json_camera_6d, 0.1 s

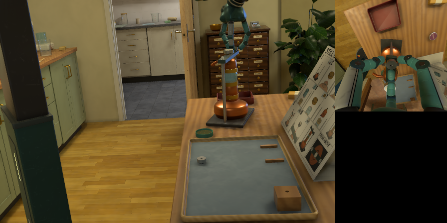R 250 -245 1441, 8 95 30, 63 19 -76, 35, tips 0 -26 152, 22 13 153, -22 13 152. Base. Camera 484, -9 -95 -30
{"arm": {"position": [0.250, -0.245, 1.441], "rotation": [0.775, -0.253, 0.578, 0.626, 0.186, -0.758], "gripper": 0.035, "thumb": [0.000, -0.026, 0.152], "index": [0.022, 0.013, 0.153], "middle": [-0.022, 0.013, 0.152]}, "base": [0.000, 0.000, 0.000]}

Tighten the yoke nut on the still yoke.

{"arm": {"position": [0.250, -0.245, 1.441], "rotation": [0.775, -0.254, 0.579, 0.626, 0.185, -0.757], "gripper": 0.033, "thumb": [0.000, -0.024, 0.153], "index": [0.020, 0.012, 0.153], "middle": [-0.020, 0.012, 0.152]}, "base": [0.000, 0.000, 0.000]}
